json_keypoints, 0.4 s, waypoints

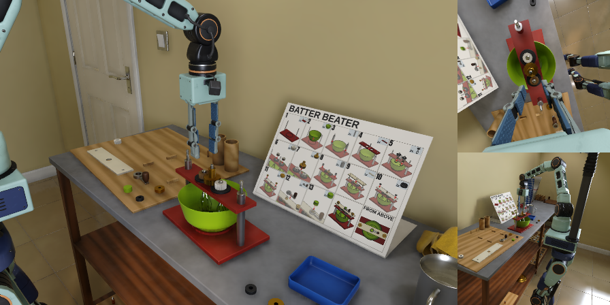R 471 -250 219, 0 1 -100, -99 10 0, 42. Base. Camera -59 -905 559, 63 67 -39, 73 -68 0
{"arm": {"points": [471.0, -251.2, 339.1, 501.3, -253.2, 218.9, 439.9, -247.0, 219.2]}, "base": [0.0, 0.0, 0.000]}

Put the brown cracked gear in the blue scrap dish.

{"arm": {"points": [470.5, -250.2, 279.3, 501.4, -252.9, 159.4, 440.1, -246.6, 159.2]}, "base": [-0.1, -0.2, 0.000]}
